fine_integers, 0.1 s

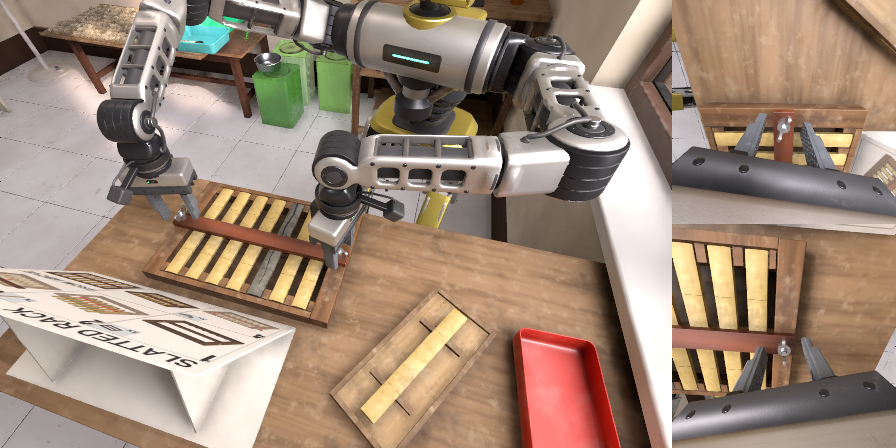R 530 -293 59, 0 0 -100, 51 -86 0, 49. L 456 31 58, 0 0 -100, 100 1 0, 49. Base. Camera 754 202 553, -54 -32 -77, -49 87 -2
52986,-29325,5894,30310,8235,16,4863,45586,3123,5797,-22102,-22312,11,4863,0,0,0

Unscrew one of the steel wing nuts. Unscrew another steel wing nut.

52958,-29304,5912,31397,795,13,4863,45522,3046,5797,-26771,-16419,7,4863,-3,-1,0
